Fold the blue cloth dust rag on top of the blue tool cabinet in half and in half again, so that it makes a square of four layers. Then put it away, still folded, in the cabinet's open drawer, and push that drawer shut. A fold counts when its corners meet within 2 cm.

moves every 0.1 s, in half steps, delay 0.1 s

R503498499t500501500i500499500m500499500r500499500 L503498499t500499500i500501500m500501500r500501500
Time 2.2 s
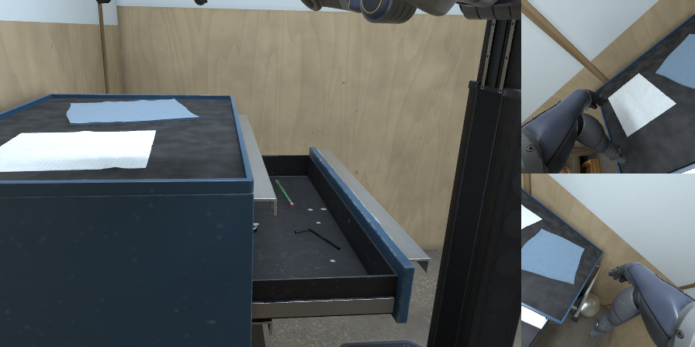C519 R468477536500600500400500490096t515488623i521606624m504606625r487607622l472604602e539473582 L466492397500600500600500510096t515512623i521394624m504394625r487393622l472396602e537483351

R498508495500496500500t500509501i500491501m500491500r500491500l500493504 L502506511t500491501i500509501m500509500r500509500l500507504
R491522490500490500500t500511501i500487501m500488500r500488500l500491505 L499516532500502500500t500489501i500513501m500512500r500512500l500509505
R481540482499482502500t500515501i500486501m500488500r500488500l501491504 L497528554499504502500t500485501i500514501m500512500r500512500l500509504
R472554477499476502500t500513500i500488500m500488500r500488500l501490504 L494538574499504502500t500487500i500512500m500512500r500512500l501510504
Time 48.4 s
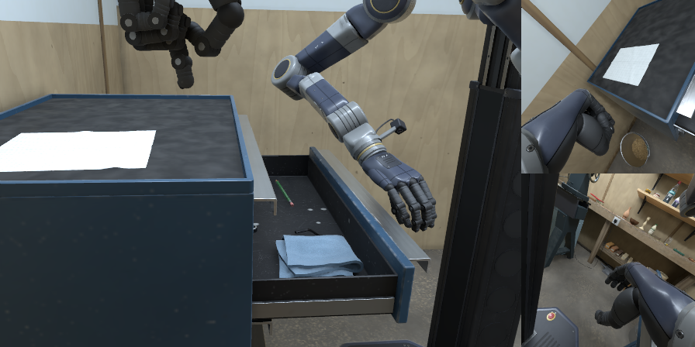C519 R574586440529594481535471411055t515512624i521582625m504582625r487582621l473584609e522531544 L483512348500600500592500461000t523456581i517452624m506456574r490460566l477461560e566507341

L506500507i500501500e471530521
L522506517500504500500e500524511
L538512529501508503500e523528506
L556520540502512505500e551532502
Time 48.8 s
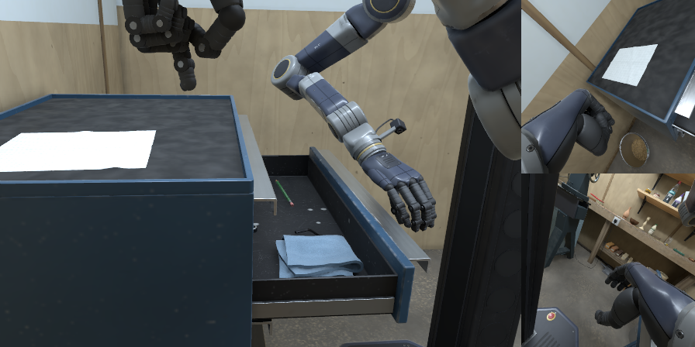C519 R574586440529594481535471411055t515512624i521582625m504582625r487582621l473584609e522531544 L485512350500600500592501460000t521456580i517453624m506456574r490460566l477461560e562514345

L565524550504514506500e562538506
L570526554504514506500e569536509
L571528556504516506500e567538514
L571528556504516506500e553550530
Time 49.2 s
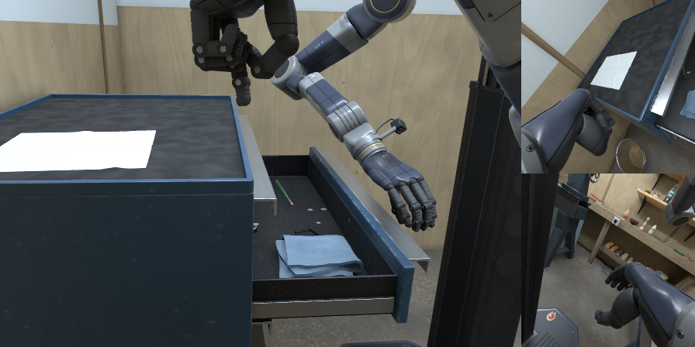C519 R574586440529594481535471411055t515512624i521582625m504582625r487582621l473584609e522531544 L498518359495600503587505451000t521456580i518453624m506456574r490460566l477461560e575522347

L571530556506516507500e539562544
L569538555506518507500e539566555
L565548556504518506500
L555560554505516504500
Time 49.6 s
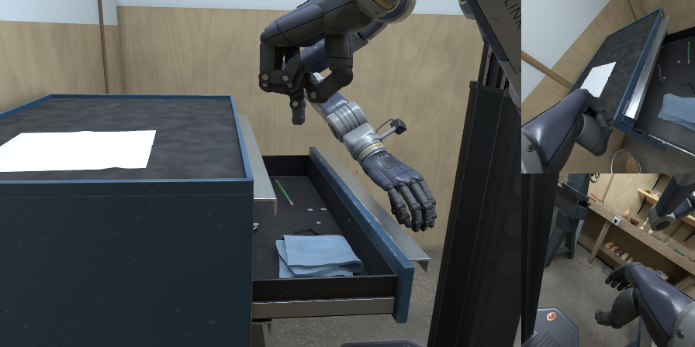C519 R574586441529594481535471411055t515512624i521582625m504582625r487582621l473584609e522532544 L513525371490599507580512441000t521456580i518453624m506456574r490460566l477461560e585535356

L543570550507512505500
L526578544507508505500
L515584540505508504500
L508586535503508503500
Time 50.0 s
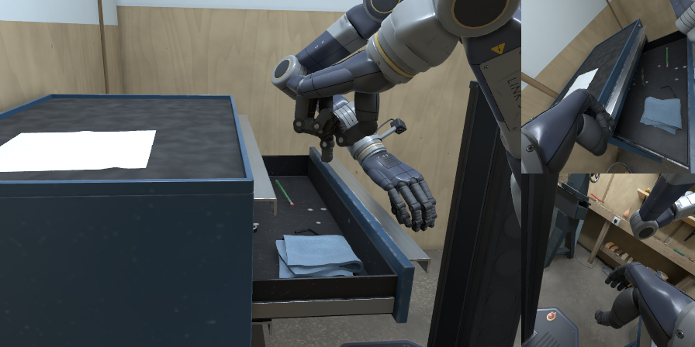C519 R574586441529594481535471411055t515512624i521582625m504582625r487582621l473584609e522531544 L522540382487598512574518435000t521456580i518453624m506456574r490460566l477461560e592550377

L505586534503506503500e475536636
L503586533502506505500e465524636
L499584532503508503500e466510622
L496582528503506503500e475498595
